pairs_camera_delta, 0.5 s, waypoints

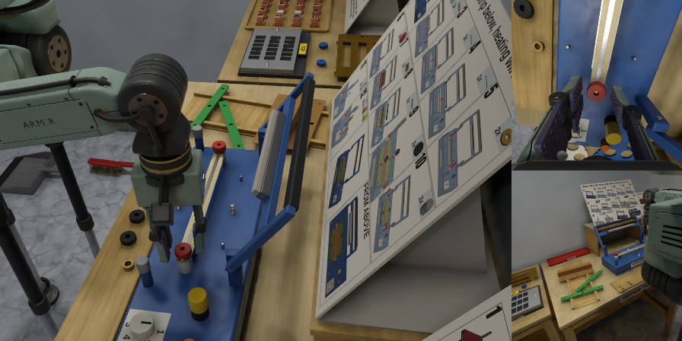R -105 102 730, 3 77 64, 100 -3 -1, 36. Base. Camera 660, -4 -77 -64

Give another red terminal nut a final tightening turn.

position x=+1 y=+5 z=+4 | base forward=+0 left=+0 turn_left=+0.0
